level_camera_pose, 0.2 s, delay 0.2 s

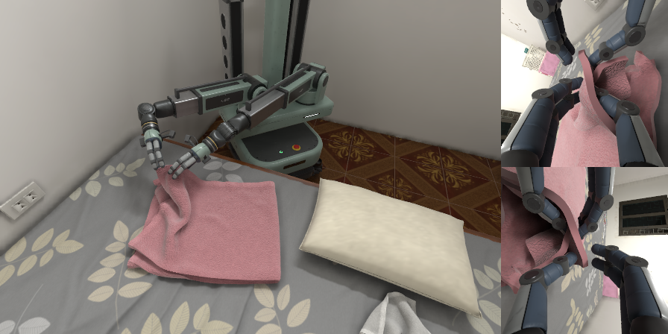R -309 637 599, 35 31 -88, 5 -95 -31, 20, tips 0 -20 145, 12 18 146, -12 18 147. L -260 659 588, -72 25 -65, -15 85 50, 0, tips 0 10 146, 12 -8 147, -12 -6 148. Camera 775, 1 73 69, 100 -1 0
R423659400535531412505405469020t500500500i500500500m500500500 L435665397428525435485585550000t500500500i500500500m500500500

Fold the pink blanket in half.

R423660400535531412505405469012t500504499i500496500m500495500 Lt500470482i500524487m500526486
